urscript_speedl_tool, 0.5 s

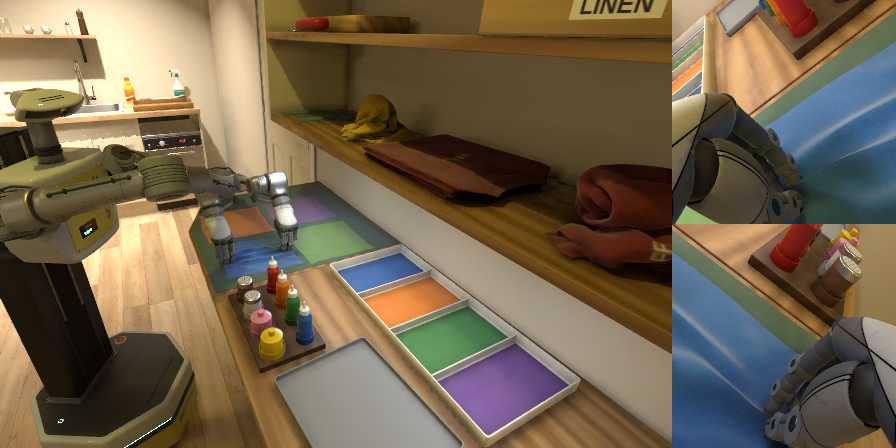R -352 681 1047, -1 100 0, 47 1 -88, 0, tips 17 43 135, 25 59 135, 6 55 136, -11 43 65. L -171 683 1135, 1 100 -2, -46 2 89, 0, tips 18 -45 132, 25 -61 135, 6 -59 134, -11 -46 60. Base. Camera 699, 1 46 89, 100 -2 0

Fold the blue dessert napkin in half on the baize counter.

speedl(in_tool([0.002, -0.001, -0.017, 0.00, 0.00, 0.00]), a=5) # right
rq_move(255) # right
set_thumb([0.000, 0.000, 0.000]) # right
set_index([0.000, 0.000, 0.000]) # right
set_middle([0.000, 0.000, 0.000]) # right
set_ring([0.000, 0.004, -0.008]) # right
speedl(in_tool([-0.001, 0.000, -0.016, 0.00, 0.00, 0.00]), a=5) # left
rq_move(255) # left
set_thumb([0.000, 0.000, 0.002]) # left
set_index([-0.001, 0.002, 0.000]) # left
set_middle([0.001, 0.003, -0.001]) # left
set_ring([0.000, 0.000, 0.000]) # left
set_base([0.000, 0.000, 0.000])
